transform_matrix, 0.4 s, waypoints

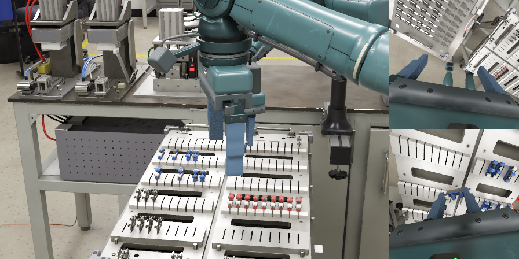R 378 -378 889, 0 -1 -100, 99 14 0, 39. L 530 174 1119, 0 0 -100, 0 -100 0, 110. Base. Camera 681 889 1432, -14 -92 -37, -99 16 -2
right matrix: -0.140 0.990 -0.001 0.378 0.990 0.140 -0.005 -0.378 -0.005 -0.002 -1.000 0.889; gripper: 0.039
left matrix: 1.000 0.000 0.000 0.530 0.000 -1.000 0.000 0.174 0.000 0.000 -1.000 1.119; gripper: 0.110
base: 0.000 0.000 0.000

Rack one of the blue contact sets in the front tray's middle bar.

right matrix: 0.670 0.743 -0.001 0.347 0.743 -0.670 -0.003 -0.325 -0.002 0.001 -1.000 0.888; gripper: 0.000
left matrix: 1.000 0.000 0.000 0.530 0.000 -1.000 0.000 0.174 0.000 0.000 -1.000 1.118
